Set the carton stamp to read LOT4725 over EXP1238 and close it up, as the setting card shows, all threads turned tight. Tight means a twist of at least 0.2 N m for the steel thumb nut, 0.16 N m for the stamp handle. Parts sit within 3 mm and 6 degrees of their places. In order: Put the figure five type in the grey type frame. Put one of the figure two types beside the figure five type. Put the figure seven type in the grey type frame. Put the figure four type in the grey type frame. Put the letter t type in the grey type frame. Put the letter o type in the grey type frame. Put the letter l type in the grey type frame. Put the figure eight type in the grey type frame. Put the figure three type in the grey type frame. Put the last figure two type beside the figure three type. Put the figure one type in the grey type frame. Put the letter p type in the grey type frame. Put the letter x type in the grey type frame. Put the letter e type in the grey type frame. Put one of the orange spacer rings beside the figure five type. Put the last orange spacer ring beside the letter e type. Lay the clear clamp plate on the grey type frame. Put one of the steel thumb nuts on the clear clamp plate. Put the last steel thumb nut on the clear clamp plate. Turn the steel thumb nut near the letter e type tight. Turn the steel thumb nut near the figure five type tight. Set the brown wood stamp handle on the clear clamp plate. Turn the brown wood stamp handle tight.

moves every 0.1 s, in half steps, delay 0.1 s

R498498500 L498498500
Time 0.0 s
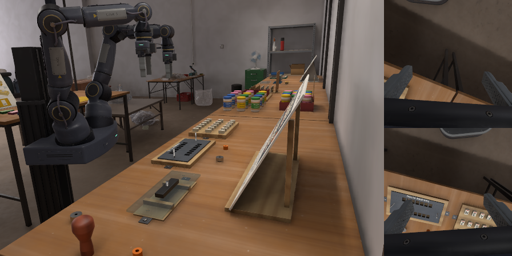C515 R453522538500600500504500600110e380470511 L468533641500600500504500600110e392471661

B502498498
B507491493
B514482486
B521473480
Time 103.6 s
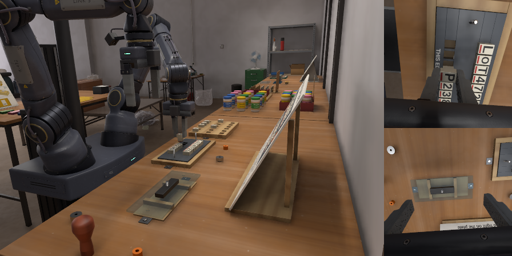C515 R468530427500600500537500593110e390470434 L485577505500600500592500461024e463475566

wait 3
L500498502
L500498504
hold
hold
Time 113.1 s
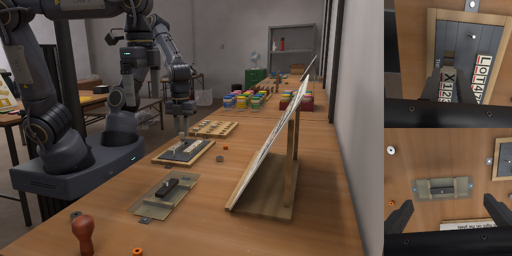C515 R468530427500600500537500593110e390470434 L487577509500600500592500462024e462475570

hold
hold
hold
L498510500
L498522500500502500500
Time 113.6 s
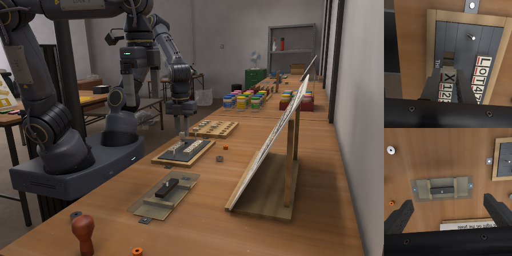C515 R468530427500600500537500593110e390470434 L487577510500600500592500462024e462475570

L500528502
L500528502
L498524502
L498518502500500500512
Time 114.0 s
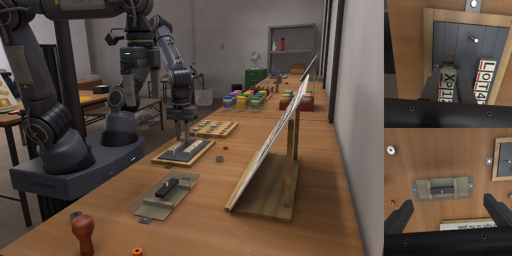C515 R468530427500600500537500593110e390470434 L487583510500600500592500461024e465476568

L498508500
hold
hold
hold
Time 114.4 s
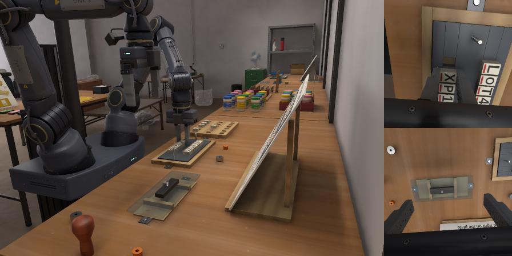C515 R468530427500600500537500593110e390470434 L487586510500600500592500461028e467477567

hold
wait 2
R498514482500500500460 L500472504
R499530460500500500460 L501446510
R501544438500500500460 L509442531
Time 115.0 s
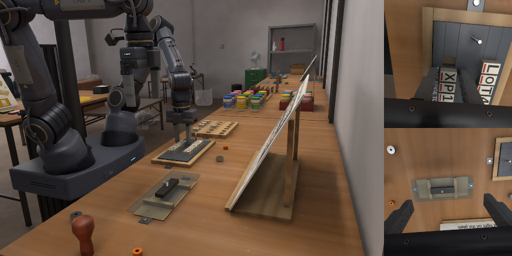C515 R468531426500600500537500593110e390470434 L487583510500600500592500461036e465476568

R502552428 L519458559
R503556421500500498460 L527476584
R501556420500500498460 L533492600
R501558420498500500463 L533498608
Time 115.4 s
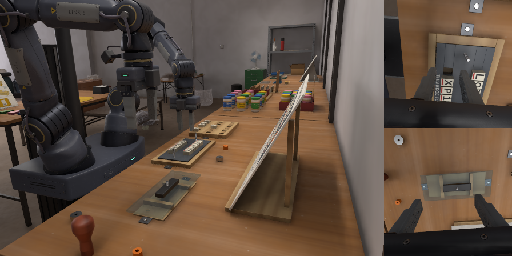C515 R469542410500600501537500593075e394472431 L491574521500600500592500461036e455473577

R501558422 L535500605
R501558420 L535500605
R501556420 L535498605
R501556422 L533498604
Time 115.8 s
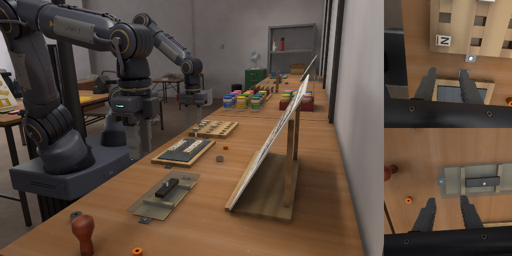C515 R469555393499600500537500593038e401476425 L499574544500600499592500461036e447472583

R501556422500500498500 L533498604
R503556421 L535498605
R501558422 L535500603
R502558426 L532504598
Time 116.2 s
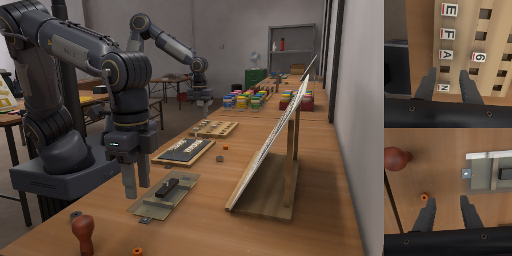C515 R470568375500600501537499593038e409483416 L507574567500600499592500461036e444472585

R502558434 L527508586
R500552456 L517522561502498500500
R498540482 L508532527
R500520496 L503524512
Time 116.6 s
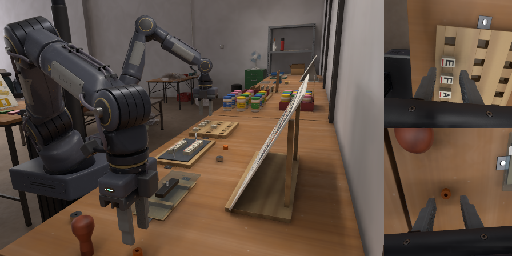C515 R470581361500600501537499593038e415493408 L513576585499600500592500461036e449474587

hold
R498498500
hold
hold
hold
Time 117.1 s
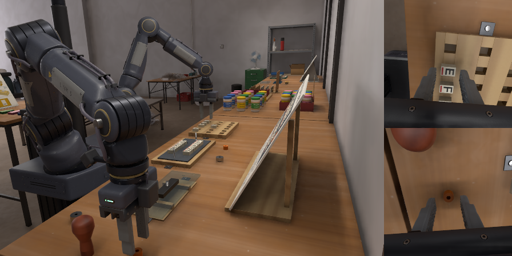C515 R470583360500600500537500593038e415494407 L514579587500600500592500462036e451475588

R500498502
hold
L498500500
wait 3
L498512500
L498524500
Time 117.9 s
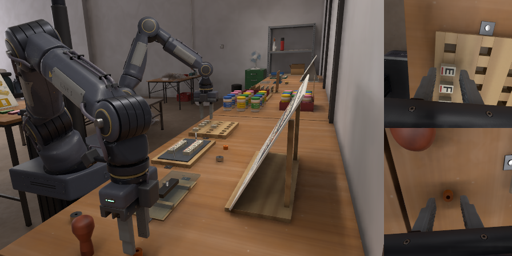C515 R471583360500600500537500593038e416494407 L514580586500600500592500462036e451475588

L498524502
L498518502
hold
L500502500
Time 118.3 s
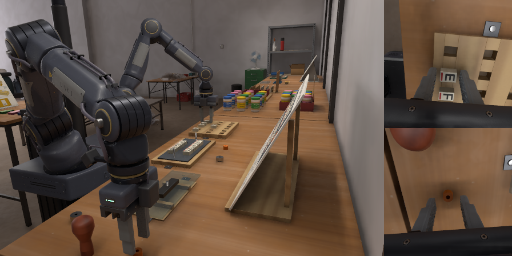C515 R471583360500600500537500593038e416494407 L514585586499600500592501461036e453476588

hold
L498498500500500498477
hold
hold
hold
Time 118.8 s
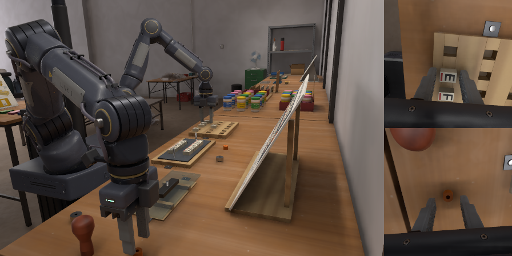C515 R471583360500600500537500593038e416494407 L514585586500600500592500461036e453476588

hold
hold
hold
hold
L498472500
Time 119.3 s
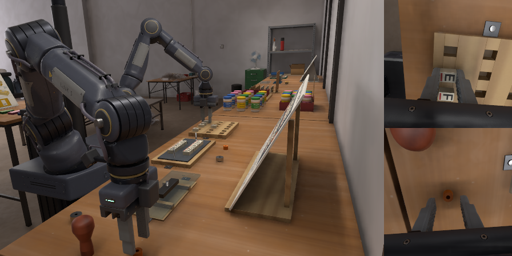C515 R471583360500600500537500593038e416494407 L514585586500600500592500461024e453476588

L498444498
L492434481
L484438457
L474462430
